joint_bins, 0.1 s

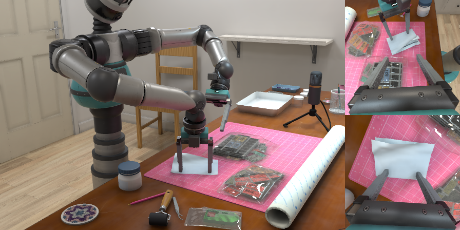R joints 83 28 -104 90 -89 69 -56, 410 -46 17, -6 12 -99, 88 47 0, 80. L joints 98 66 -120 114 123 -36 122, 373 112 102, 12 -69 -72, -99 -16 -1, 80. Torso joints 170. Camera 984 -991 549, -54 78 -31, 83 56 -3

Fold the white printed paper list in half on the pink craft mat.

128 127 129 124 130 131 108 254 128 128 128 128 128 128 128 255 128
